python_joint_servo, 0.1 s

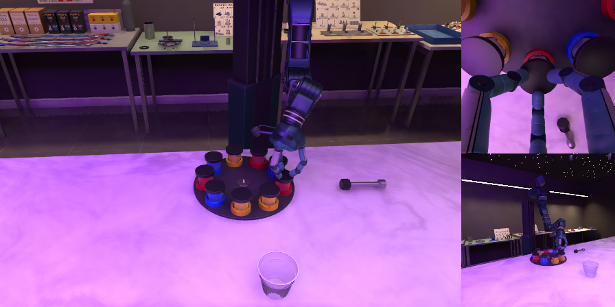R joints 48 22 90 -25 -81 -141, 364 -380 83, 1 0 -100, -1 100 0, 29, tips 0 -23 152, 20 11 152, -20 11 152. Torso joints 814. Base. Camera 855 -1058 671, -62 57 -54, 68 73 0
arm.servo_j([0.831, 0.392, 1.569, -0.444, -1.413, -2.468])
arm.gripper.move(0.029)
arm.move_thumb(0.000, -0.023, 0.152)
arm.move_index(0.020, 0.011, 0.152)
arm.move_middle(-0.020, 0.011, 0.152)
torso.move(0.814)
base.move(0.000, 0.000, 0.000)

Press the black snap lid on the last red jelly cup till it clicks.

arm.servo_j([0.833, 0.395, 1.507, -0.447, -1.364, -2.444])
arm.gripper.move(0.030)
arm.move_index(0.020, 0.011, 0.153)
arm.move_middle(-0.020, 0.012, 0.153)
